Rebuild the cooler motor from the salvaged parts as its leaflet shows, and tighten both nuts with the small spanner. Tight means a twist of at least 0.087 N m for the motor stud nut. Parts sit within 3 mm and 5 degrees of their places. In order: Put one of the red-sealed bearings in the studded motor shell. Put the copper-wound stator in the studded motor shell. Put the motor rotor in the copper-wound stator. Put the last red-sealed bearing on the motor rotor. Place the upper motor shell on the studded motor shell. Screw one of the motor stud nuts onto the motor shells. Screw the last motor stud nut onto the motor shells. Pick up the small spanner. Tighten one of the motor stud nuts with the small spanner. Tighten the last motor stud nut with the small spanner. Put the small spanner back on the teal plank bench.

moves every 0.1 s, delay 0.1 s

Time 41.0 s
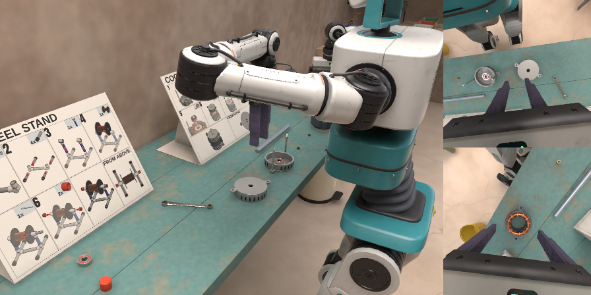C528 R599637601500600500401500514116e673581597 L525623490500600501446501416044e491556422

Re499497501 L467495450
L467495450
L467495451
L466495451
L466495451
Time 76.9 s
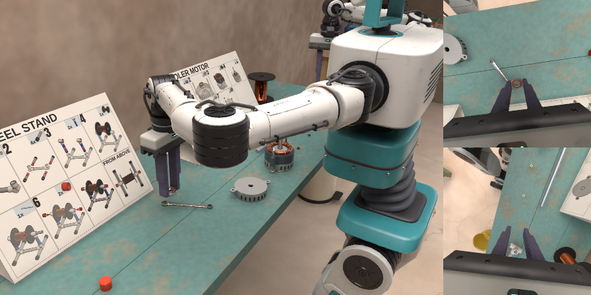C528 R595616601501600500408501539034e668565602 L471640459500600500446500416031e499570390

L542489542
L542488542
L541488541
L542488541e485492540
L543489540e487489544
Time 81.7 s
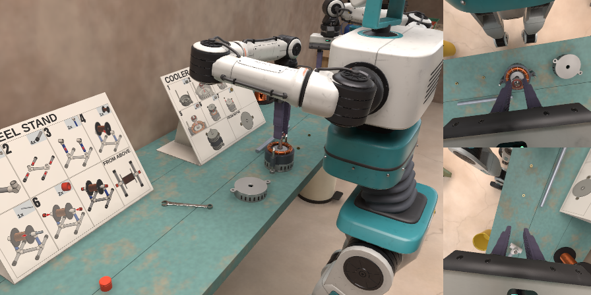C528 R595616601501600500408501539034e668566602 L546633522501600500445500416031e494561468

L500505500
L500506500
L500506500
L500505500
L500505500
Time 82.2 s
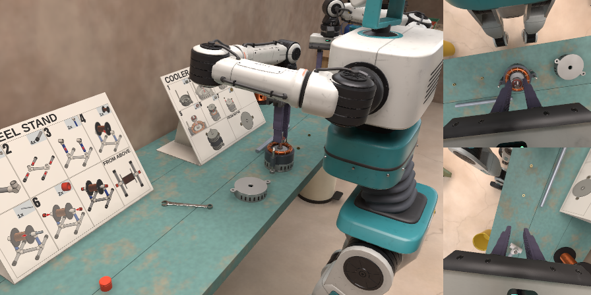C528 R595616601501600500408501539034e668566602 L546636522501600500445500416031e493563468

L500505500
L500505500
L500505500
L500506500
L500506500
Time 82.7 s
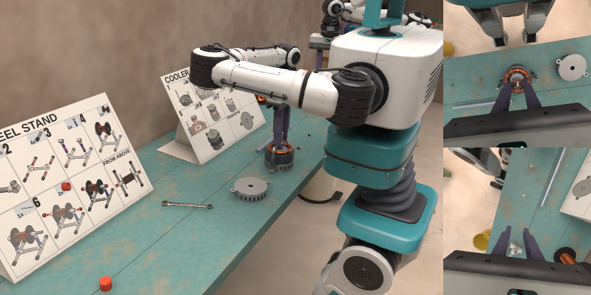C528 R595616601501600500408501539034e668566602 L546639522501600500445500416031e493565468

L500505500
L500504500
L500503500
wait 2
L500501500500500500515
L500501500500500500511
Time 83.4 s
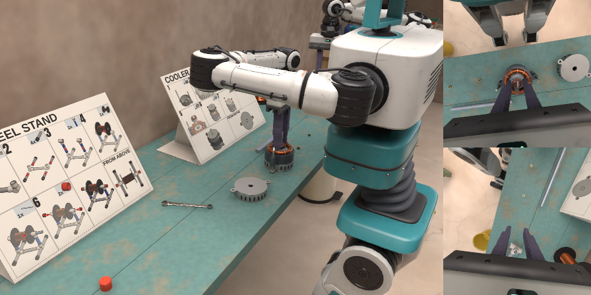C528 R595616601500600500408501539034e668566602 L546641522500600500445500416031e493566468

hold
hold
hold
hold
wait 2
L500487500
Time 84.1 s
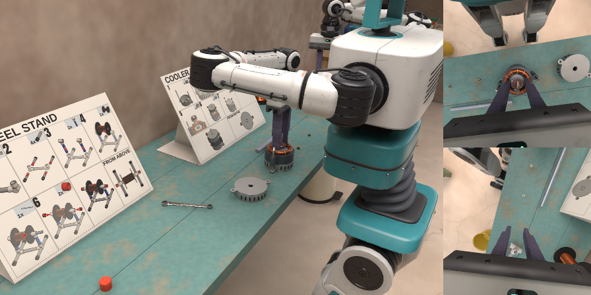C528 R595616601501600500408501539034e668566602 L546641522501600500445500416042e493566468

L500474500500501500500
L500465500500502500500
L500463499499503501540
L498468495499505501540e501481496
L495477491500509500540e498487490
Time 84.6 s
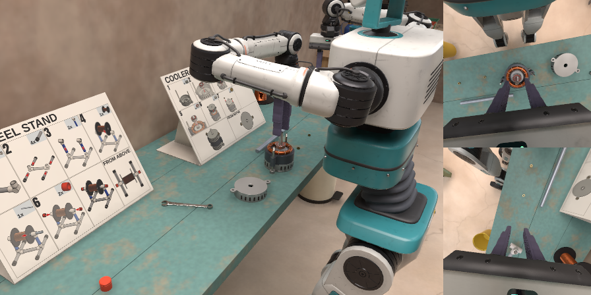C528 R595616601501600500408501539034e668566602 L546627522500600500443500418042e494559468

L491489485500522500540e494496484
L488499481499535500532
L486508476499541500500
L485514473500543500500
R500500500 L484516472500543500500
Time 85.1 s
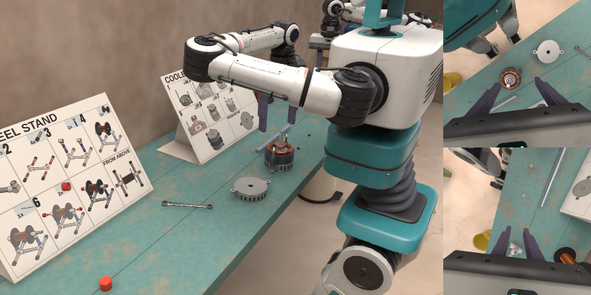C528 R595616601500600500408501539034e668566602 L541623513500600500411500454109e490559458

L484516472499543500500
L484516472499543500500
L484516471499543500500e496509464
L483516471500542501500
L484516472500542501500
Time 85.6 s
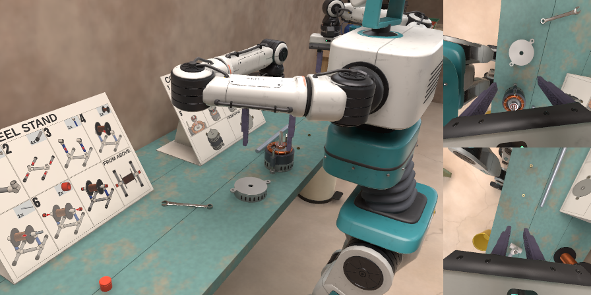C528 R595617601500600500408501539034e668566602 L532632498500600500406500533112e486567439

L485515473499541500500
L486514475499538500500
L489511480500530500500
L492507487500520500500
L496504494500510501500
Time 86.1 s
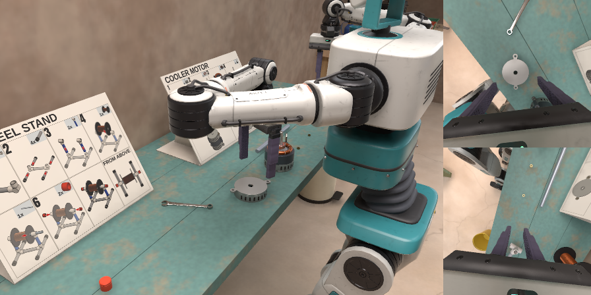C528 R595616601500600500408501539034e668566602 L524639484500600500450500587112e487572418

hold
hold
hold
hold
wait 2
L497513499
